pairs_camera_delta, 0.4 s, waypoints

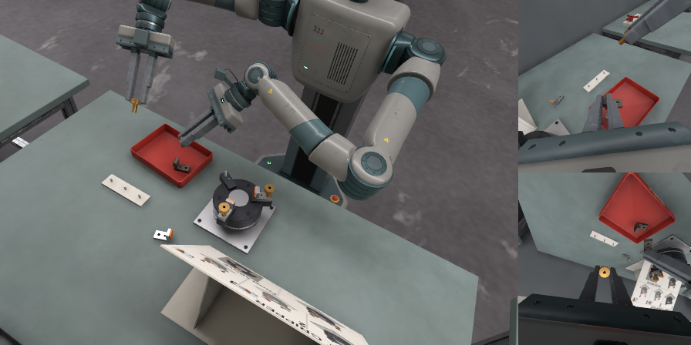R -311 -190 852, -19 98 5, 98 19 3, 24. L -200 -91 905, -79 54 27, -32 -76 56, 11. Base. Camera 805, 12 -62 -77

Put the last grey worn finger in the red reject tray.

R: position x=+0 y=+0 z=+0 rotation rx=-0.1 ry=+0.0 rz=+0.0 grip=-24 | L: position x=-64 y=-10 z=+65 rotation rx=-0.7 ry=+2.8 rz=+5.2 grip=-11 | base forward=+0 left=+0 turn_left=+0.0
